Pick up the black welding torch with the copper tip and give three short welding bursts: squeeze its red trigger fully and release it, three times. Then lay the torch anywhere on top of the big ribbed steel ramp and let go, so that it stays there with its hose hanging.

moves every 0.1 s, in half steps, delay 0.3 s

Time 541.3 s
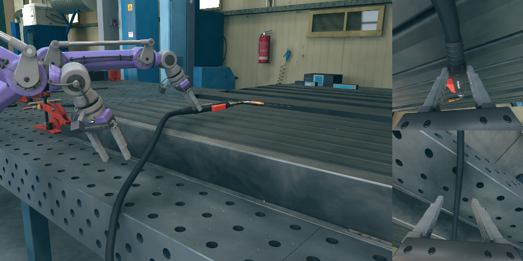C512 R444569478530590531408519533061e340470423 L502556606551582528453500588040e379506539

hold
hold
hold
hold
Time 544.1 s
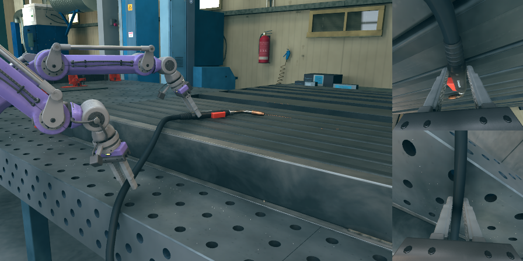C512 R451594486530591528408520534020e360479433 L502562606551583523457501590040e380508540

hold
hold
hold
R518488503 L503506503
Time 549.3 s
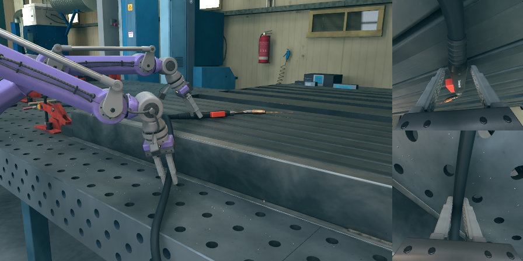C512 R480592489522595521403521509020e378495439 L502563606551583523458500591056e380509540

L498482501
L494462498
L487446494
L480438491
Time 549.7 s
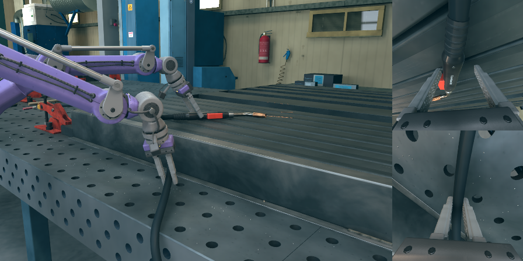C512 R480592489522595521403521509020e378495439 L502562606550583523458500591071e380509540

L469432486
L461434483
L465446484
L474462489
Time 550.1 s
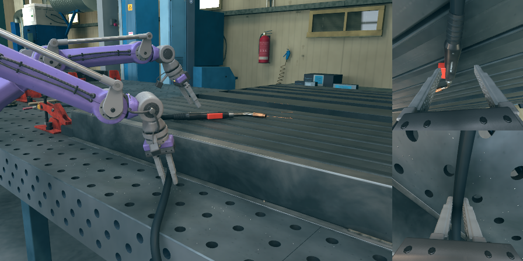C512 R480592489522595521403521509020e378495439 L500552605550583524458500591071e378505539

L487482494
L496494499
hold
hold
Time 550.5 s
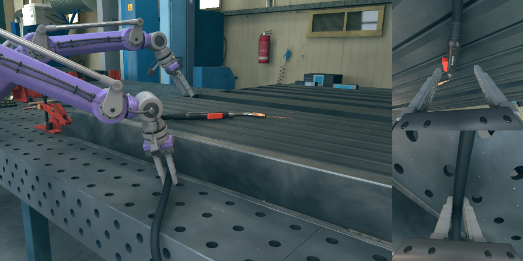C512 R480592489522595521403521509020e378495439 L492540601550583524458500591071e372495535

hold
R496504499
R494508492
R493508488
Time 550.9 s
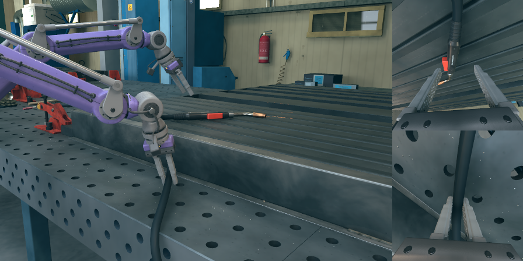C512 R480592489522595521403521509020e378495439 L492539601550583524458500591071e371495535

R493508488
R496506493
hold
hold
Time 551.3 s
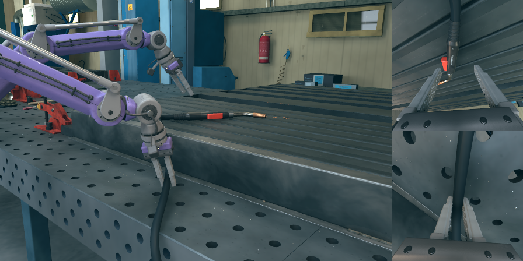C512 R479593487522595521403521509020e378494438 L492539601550583524458500591071e371495535

hold
hold
hold
hold
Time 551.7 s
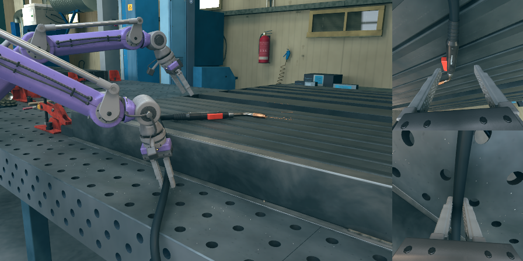C512 R478594487522595521403521509020e377494438 L492539601550583524458500591071e371495535

hold
hold
hold
hold
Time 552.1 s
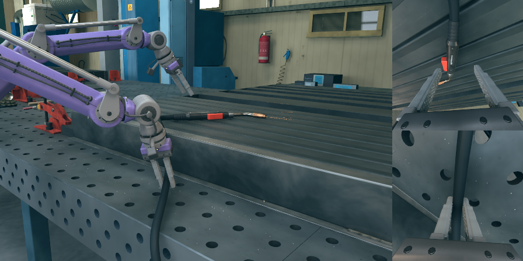C512 R478594487522595521403521509020e377494438 L492539601550583524458500591071e371495535

R499500498
hold
hold
R501500498
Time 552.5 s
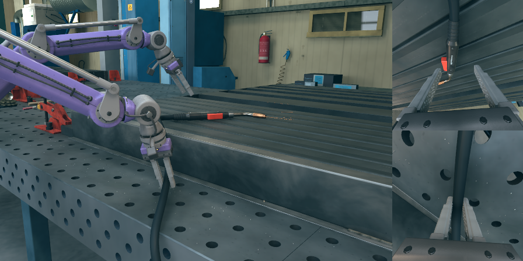C512 R478594487522595521403521509020e377494438 L492539601550583524458500591071e371495535

hold
R501500498500500500533
hold
hold
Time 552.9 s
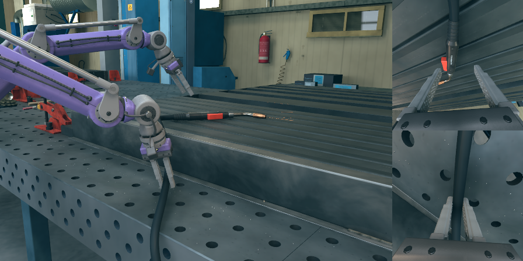C512 R478593486522595521403521509020e377494438 L492539601550583524458500591071e371495535

hold
hold
hold
hold
